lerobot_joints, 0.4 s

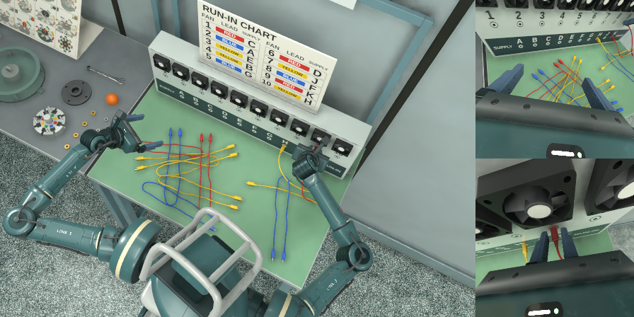R joints 80 25 -72 88 -138 80 59, 643 -98 154, 70 0 -71, 0 -100 0, 24. L joints 79 111 -74 120 -60 39 -28, 415 413 211, 75 -39 -53, -46 -89 0, 110. Torso joints 355. Base. Camera -140 -139 1593, 40 16 -90, 46 -88 4
{"right_j1.pos": 79.8, "right_j2.pos": 24.9, "right_j3.pos": -71.5, "right_j4.pos": 88.1, "right_j5.pos": -138.5, "right_j6.pos": 80.2, "right_j7.pos": 59.4, "right_grip.pos": 22, "left_j1.pos": 78.9, "left_j2.pos": 110.8, "left_j3.pos": -73.7, "left_j4.pos": 120.1, "left_j5.pos": -60.0, "left_j6.pos": 38.9, "left_j7.pos": -28.0, "left_grip.pos": 100, "t1.pos": 354.5, "forward.pos": 0.0, "left.pos": 0.0, "turn_left.pos": 0.0}

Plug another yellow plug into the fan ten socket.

{"right_j1.pos": 80.3, "right_j2.pos": 26.6, "right_j3.pos": -70.7, "right_j4.pos": 92.7, "right_j5.pos": -137.0, "right_j6.pos": 82.0, "right_j7.pos": 59.2, "right_grip.pos": 22, "left_j1.pos": 78.9, "left_j2.pos": 110.8, "left_j3.pos": -73.7, "left_j4.pos": 120.1, "left_j5.pos": -60.1, "left_j6.pos": 38.9, "left_j7.pos": -28.0, "left_grip.pos": 100, "t1.pos": 354.5, "forward.pos": -0.1, "left.pos": 0.0, "turn_left.pos": 0.0}
